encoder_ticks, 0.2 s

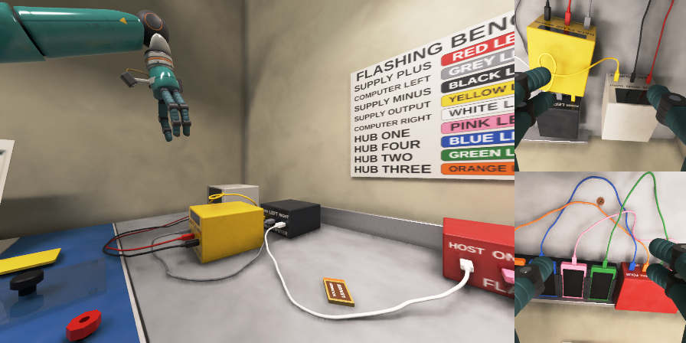R joints 121 106 -52 129 123 -105 -29, 333 -301 291, 17 -1 -99, 2 100 0, 80, tips 0 -49 146, 12 48 147, -12 48 147. L joints 149 117 -96 104 -73 105 98, 399 477 285, 20 -4 -98, 19 98 0, 80, tips 0 49 146, 12 -48 147, -12 -48 147. Torso joints 407. Base. Head 36 0. Camera 172 53 188, 81 59 0, 59 -81 0
3422,3250,1455,3521,3448,851,1716,80,0,-49,146,12,48,147,-12,48,147,3745,3379,956,3226,1213,3238,3159,80,0,49,146,12,-48,147,-12,-48,147,407,0,0,2048,2458,2048

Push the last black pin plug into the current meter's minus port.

done
